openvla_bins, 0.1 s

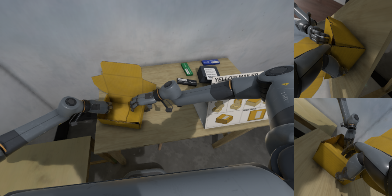R -37 65 689, -27 55 79, -96 -16 -22, 63, tips 17 10 123, 27 88 124, 6 90 125, -16 84 121. L -244 63 736, 4 1 100, -100 -7 4, 3, tips 15 -31 124, 24 -50 123, 6 -52 123, -13 -53 121. Base. Head -6 54. Camera 663, 0 -58 -81

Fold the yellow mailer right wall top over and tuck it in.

128 128 128 128 128 128 142 128 128 128 128 127 128 128 127 128 128 128 128 128 128 128 128 128 128 0 128 128 128 128 128 128 128 128 128 128 128 128 128 128 128 128 128
